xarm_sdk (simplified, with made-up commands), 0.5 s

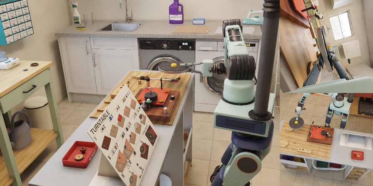R 443 -441 136, 96 28 3, -2 -2 100, 18. Base. Camera -154 1291 803, 43 -80 -42, -89 -45 -6
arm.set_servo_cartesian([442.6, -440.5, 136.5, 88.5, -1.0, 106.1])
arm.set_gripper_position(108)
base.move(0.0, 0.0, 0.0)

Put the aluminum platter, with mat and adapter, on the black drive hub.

arm.set_servo_cartesian([443.9, -316.2, 187.9, 86.8, -0.7, 115.0])
arm.set_gripper_position(0)
base.move(0.0, -0.3, 0.0)
